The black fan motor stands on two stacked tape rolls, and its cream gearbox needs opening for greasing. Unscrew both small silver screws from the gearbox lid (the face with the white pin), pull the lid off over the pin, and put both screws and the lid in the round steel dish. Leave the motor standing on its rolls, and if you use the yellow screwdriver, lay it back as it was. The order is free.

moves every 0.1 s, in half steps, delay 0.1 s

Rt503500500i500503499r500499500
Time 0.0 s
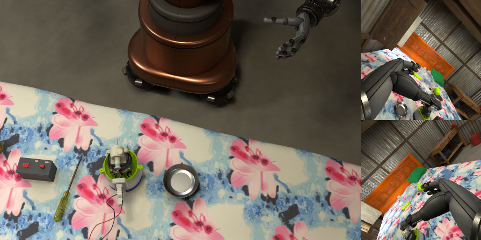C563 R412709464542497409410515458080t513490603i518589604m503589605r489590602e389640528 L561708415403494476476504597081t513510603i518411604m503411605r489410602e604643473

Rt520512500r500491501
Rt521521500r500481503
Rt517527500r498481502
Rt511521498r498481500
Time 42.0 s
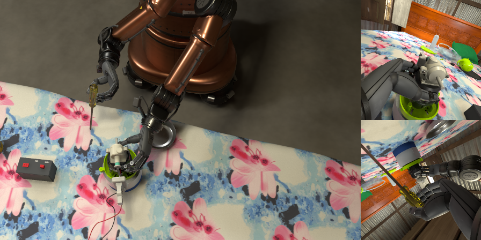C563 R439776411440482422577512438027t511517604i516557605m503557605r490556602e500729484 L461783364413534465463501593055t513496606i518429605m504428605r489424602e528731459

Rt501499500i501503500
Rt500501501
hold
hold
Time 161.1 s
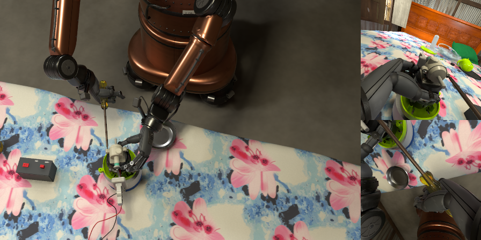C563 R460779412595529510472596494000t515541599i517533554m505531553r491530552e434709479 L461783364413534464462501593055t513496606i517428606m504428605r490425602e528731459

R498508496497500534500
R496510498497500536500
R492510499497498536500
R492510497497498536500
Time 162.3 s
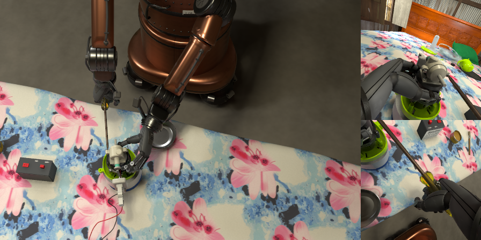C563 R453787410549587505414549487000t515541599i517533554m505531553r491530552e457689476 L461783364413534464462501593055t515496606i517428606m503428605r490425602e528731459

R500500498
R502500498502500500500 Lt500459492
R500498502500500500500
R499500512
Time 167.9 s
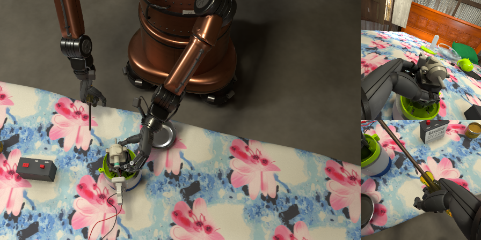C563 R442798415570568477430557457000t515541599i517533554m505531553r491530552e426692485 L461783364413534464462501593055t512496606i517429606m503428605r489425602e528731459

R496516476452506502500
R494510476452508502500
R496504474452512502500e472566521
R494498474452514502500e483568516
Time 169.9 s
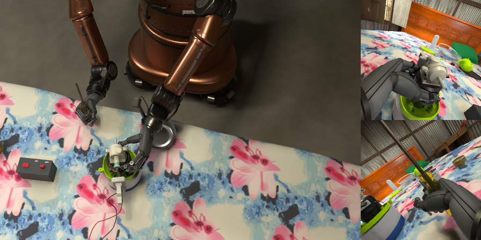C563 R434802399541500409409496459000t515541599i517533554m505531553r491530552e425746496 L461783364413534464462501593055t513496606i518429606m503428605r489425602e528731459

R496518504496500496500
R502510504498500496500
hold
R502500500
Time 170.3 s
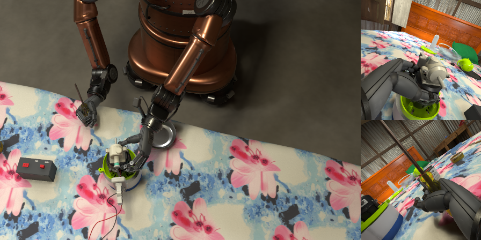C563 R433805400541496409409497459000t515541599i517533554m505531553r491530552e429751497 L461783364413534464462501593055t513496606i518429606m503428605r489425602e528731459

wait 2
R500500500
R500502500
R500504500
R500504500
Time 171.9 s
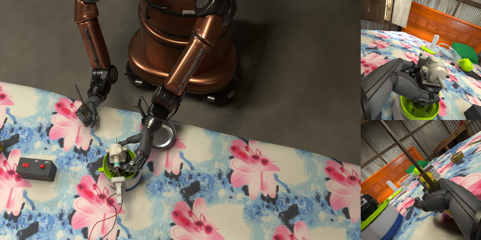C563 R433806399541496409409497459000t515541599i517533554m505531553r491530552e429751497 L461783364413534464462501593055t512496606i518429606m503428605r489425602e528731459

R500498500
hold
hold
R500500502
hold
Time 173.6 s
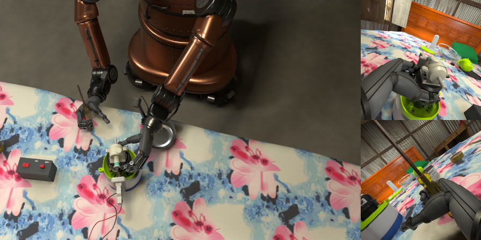C563 R433806400541496409409497459039t512488603i517539579m504541583r490542582e429751497 L461783364413534465463501593055t513496606i518429606m503428605r489425602e528731459

Ri501508508m500512509r500512507
Ri499506506m500513508r500513506
Rt500508502i499510511m500522512r500517510
Rt500501500i499527518m499530512r499532513
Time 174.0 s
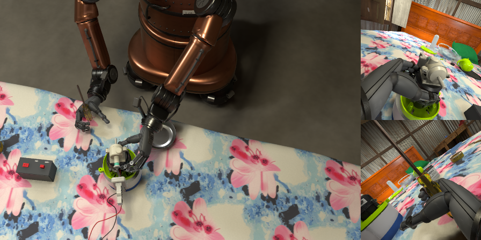C563 R433806400541496409409497459050t512489603i518548588m504555595r490557591e429751497 L461783364413534465463501593055t513496606i518429606m503428605r489425602e528731459

Rt500499500i500537515m499526508r499528509
Rm500518502
Rm500510500
Ri500505498m500506500r500504500
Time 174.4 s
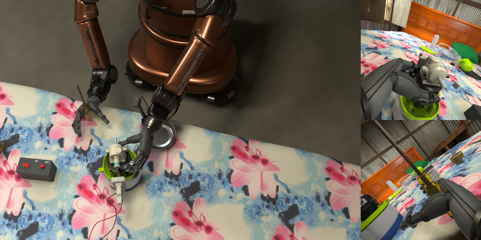C563 R433806400541496409409497459080t512489603i518586605m503585605r489586602e429751497 L461783364413534465463501593055t513496606i518429606m503428605r489425602e528731459

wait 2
Rr500501500
hold
R496498504
R500498500 L500498500500500500500
R502500498
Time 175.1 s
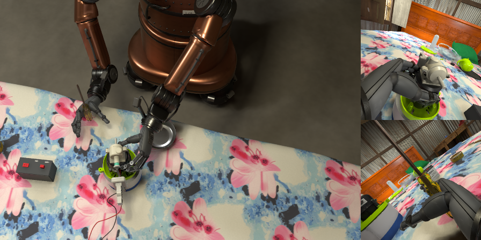C563 R433806400541496409409497459080t512489603i517586605m503589605r489590602e429751497 L461783364413534465463501593055t513496606i518429606m503428605r489425602e528731459

hold
hold
hold
R495498510
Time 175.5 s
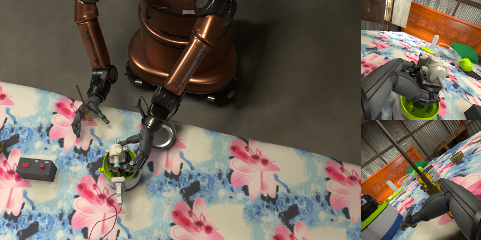C563 R433806400541496409409497459080t512489603i517586605m503589605r489590602e429751497 L461783364413535464463501593055t513496606i518429606m503428605r489425602e528731459

R486496523
R478492542
R473486561
R468482573
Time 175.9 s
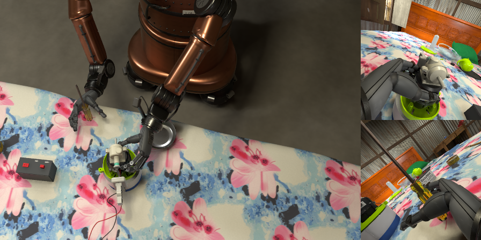C563 R429805406541496409409497459080t512489603i517586605m503589605r489590602e424749499 L461783364413535464463501593055t513496606i518429606m503428605r489425602e528731459

R471480577
R481472576
R494462571
R510450565
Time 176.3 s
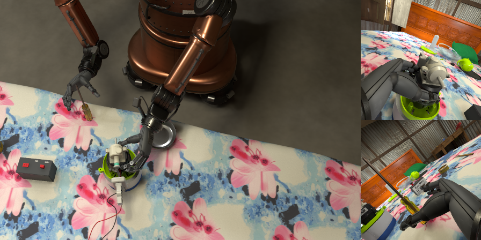C563 R424799423540497409409497460080t512489603i517586605m503589605r489590602e409741507 L461783364413535464463501593055t513496606i518429606m503428605r489425602e528731459

R521446556
R515466533
R505488510
R502498500
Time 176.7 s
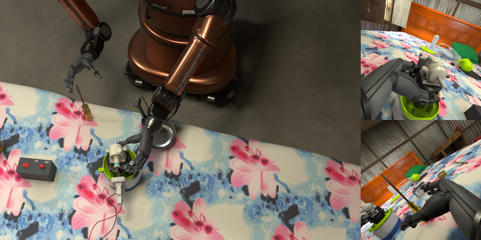C563 R426791433540497409408498460080t512489603i517585605m503589605r489590602e401733512 L461783364413535464463501593055t513496606i518429606m503428605r489425602e528731459

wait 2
Rm500494500r500499500
Ri498504499m500475496r500483501
Ri496504498m501455479r501456490
Ri496503499m502456465r502446465
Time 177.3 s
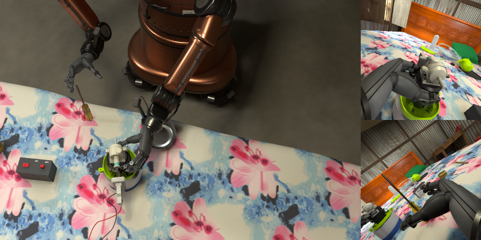C563 R427791433541496409409497460080t512489603i517586605m503581605r489586603e402733512 L461783364413535464462501593055t513496606i518429606m503428605r489425602e528731459

Rm501473463r502462456
hold
hold
Rm500499496r500500495
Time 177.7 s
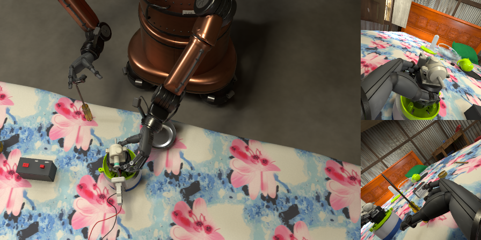C563 R427791433541496409409497459061t512489603i513589604m505537566r491533562e402733512 L461783364413535464462501593055t513496606i518429606m503428605r489425602e528731459

Rr500501496 Lt503468496i499520497m500509498r501505500
Lt501489501i499507500m500503500r500502500
Lt500501500i500499500m500499500r500499500
Lt500503500i500497500m500497500r500496500
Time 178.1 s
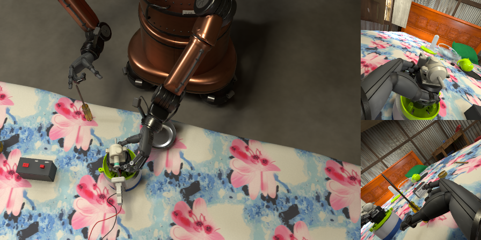C563 R427791433541496409409497459061t512489603i513589604m505536562r491534556e402733512 L461783364413535464462501593058t513499606i517428606m503428605r489425602e528731459

L500500502t500503500i501495500m500495500r500495500
hold
Li500495500m500495500r500496500
Li500494500m500494500r500496500
Lt500501499
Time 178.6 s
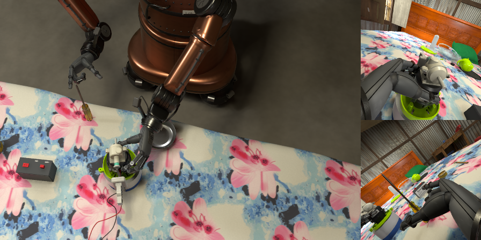C563 R427791433541496409409497459061t512489603i513589604m505536562r491534555e402733512 L461783364413534464462501593067t512502606i518422606m503422605r489419602e528731459

hold
L502498500t500502499
L510494505
L521490508
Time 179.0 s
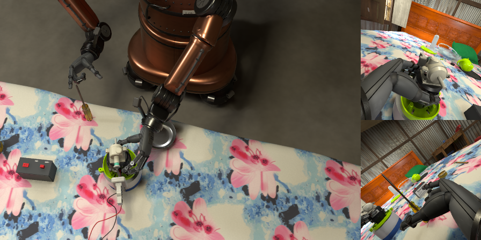C563 R427791433541496409409497459061t512489603i513589604m505536562r491534555e402733512 L461783364413534465463501593072t513503605i518418606m503418605r489417602e528731459

L531486511
L535482515t500501500
L544474518
L550470522
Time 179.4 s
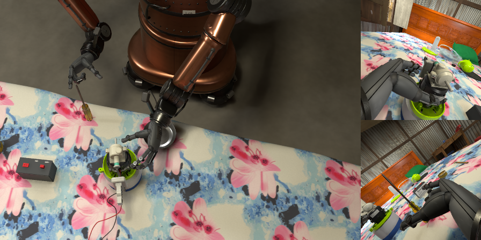C563 R427791433541496409409497459061t512489603i513589604m505536562r491534555e402733512 L468780367413534464462501593073t512504605i518418606m503418605r489417602e537722454

L552468521
L548470520
L531480511
hold
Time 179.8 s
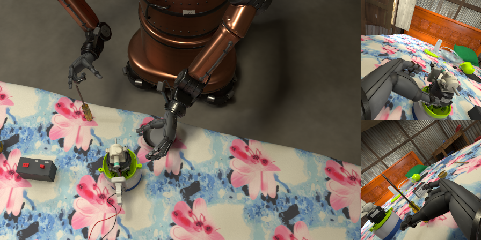C563 R427791433541496409409497459061t512489603i513589604m505536562r491534555e402733512 L479773371413534464462501593074t512504605i518418606m503418605r489417602e549711452

hold
hold
L500498502t510495500i499497500m500506500r500506500
Lt520482499i501482494m500516500r500518500
Lt520477499i502485495m499513502r499516501
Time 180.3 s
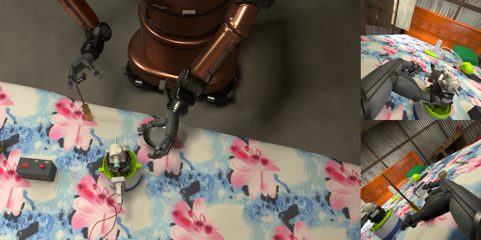C563 R427791433541496409409497459061t512489603i513589604m505536562r491534555e402733512 L479773372413534465463501593071t517502605i518415606m503421605r489420602e551709452

L500500500t516481497i502492496m500518497r499518499
Lt513489497i502493496m501517496r500517497
Lt512495497i501491495m501517495r501517496
Lt511498497i501488493m501516493r501516494
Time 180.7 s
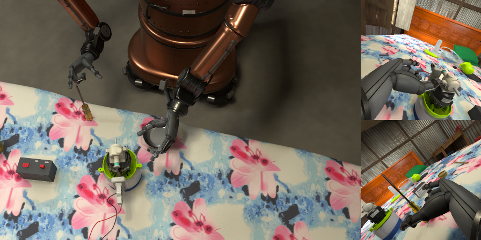C563 R427791433541496409409497459061t512489603i513589604m505536562r491534555e402733512 L479773372413534465463501593046t539480602i520401600m504443603r489443601e551710452

Lt511499496i501490493m500515492r502515493
Lt511499495i501493495m500514491r502514492
Lt511499494i501494494m500513489r502513490
Lt511498494i501494494m500512489r501512489
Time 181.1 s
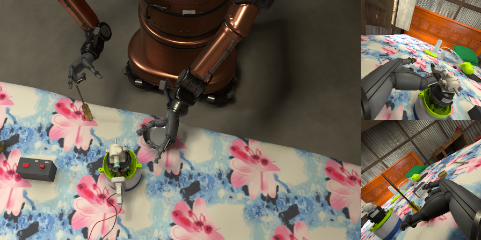C563 R427791433541496409409497459061t512489603i513589604m505536562r491534555e402733512 L479773372413534465463501593041t553479597i521390592m505461594r491462592e551710452

Lt511498494i501493493m500510488r501511489
Rt500505501i499494501 L500498500498502498500t510498493i501492492m501509487r501509488
Rt500510499i499486495 L504494498491510485500t509497493m501507487r501508487
Rt500512495i500484490 L505492493481520470500t507498494m500504489r501506488
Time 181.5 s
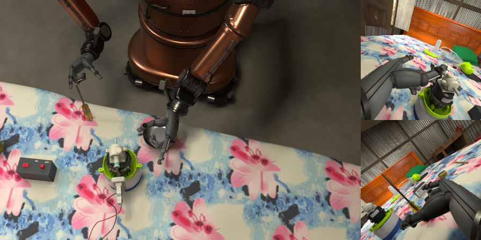C563 R427791433541496409409497459056t513492604i513585605m505536562r491534555e402733512 L479773372413536465464503593036t566477590i522381583m504474578r492475578e551710452

Rt500513489i500487487 L505490493477524466500t505498496m500501492r501503490
R504498500500500498500t501511488i501491491 L507490493477526464500t505498496m500499494r500501492
R524488498505504486500t501512491i501490496 L507488493477526464500t506498495m500498495r500499494
R548478494510510473500t501511495i501490499 L507490493477524464500t507497493m500498495r500499495
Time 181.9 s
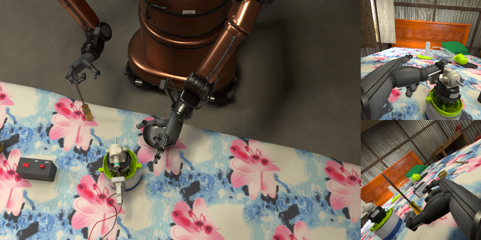C563 R428790433540496408408500460031t513508594i513567592m505536562r491534555e402733512 L481771370420553473486526595034t573474584i523379582m505476567r493479565e551706452

R555474489513512467500t501510498i502488500 L507490493477524464500t507497491m500498495r500498495
R553474487513512465500t501511499i501490500 L505490493477526464500t507496490m500498495r500498495
R547476482511512467500i501495500 L506490495477526466500t507496490m500497496r500498496
R540478474511512467500i500496500 L506490495477524466500t506494490m500497496r500497496
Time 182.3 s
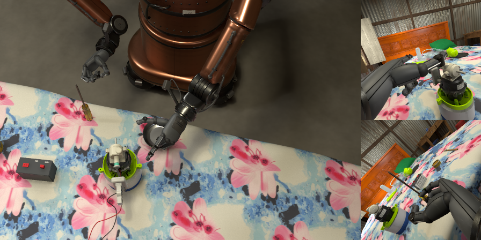C563 R439785430530496405408526470012t514521590i515554592m505536562r491534555e402731510 L482770369432570477514543589031t582470573i523379582m505473561r493477559e550703452

R535480469513512467500t500505500i500498500 L506490495477524464500t505494490m500497496r500497496
R531480465513512467500t500500499i501493497m500500499r500500499 L506490495475526464500m500497496r499497496
R529480463513510465500t500498500i500499500m500501500r500499500 L506490495477526464500m500496496r499497496
R524480460513512465500t500500499i500497499 L506492495477524464500r499497497
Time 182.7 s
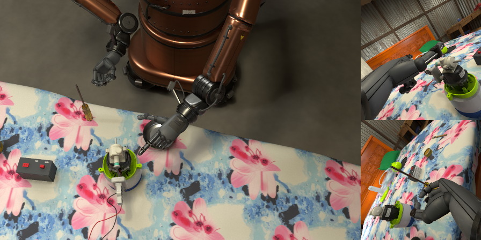C563 R446781423521499402416551482005t514525590i515550591m505536562r491534555e405731506 L484769368449582474543551575027t588464562i523379582m505469556r492473554e549700452

R520482454513512467500t501510496i502491496m500500499r500500499 L504490496477524464500r500496497
R515484448513512467500t500502499i500499499m500500501r500501500 L504490496477524464500r500497497
R509484443511512467500t500500501i499504501 L504490498477524466500r500498498
R505486439511512467500r500500501 L506492497477526466500
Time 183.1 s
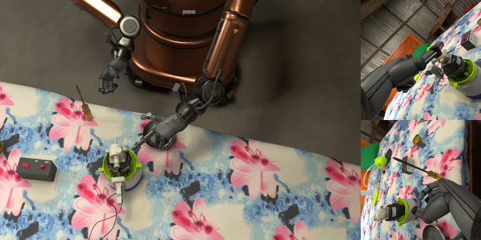C563 R450777412512505401431573495000t515529588i516546589m505537562r491534555e408729502 L486767367467588466569547555028t588463562i523379582m505467554r492469550e545697453

R502486438513510467500t500499502i499504502 L506492495477526464500
R502488438511510469500 L504494498477524464500
R501490440510508475500 L504494498477524464500
R501494444508506481500 L504494498477524466500
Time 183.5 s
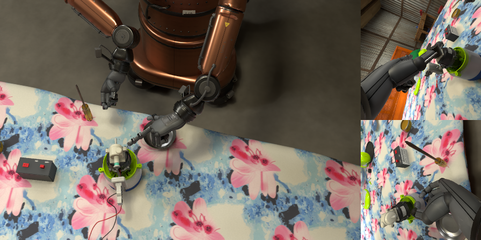C563 R451775398506512401451587507004t515527590i515552592m505537563r491534556e413728496 L487766366484588455589533533028t588463562i523379582m505467554r492469549e540694454

R499496446505504490500 L498496496481520470500
R499500448501502494500 L494502497484516475500
R499500448502502496500e538506475 L482508496488512483500
R502502450502502496500 L473514494495506492500
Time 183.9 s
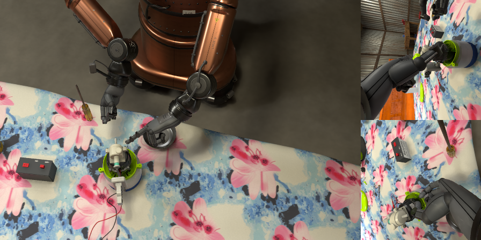C563 R451775386504515401458590512004t515527590i515552592m505537563r491534556e420726490 L487766364495583445598516515028t588463562i523379582m505467554r492469549e535693455

R500502450502502496500 L469518493
R500500452 L469518493500500498500
R499500472500500498500 L480510496
R499500492
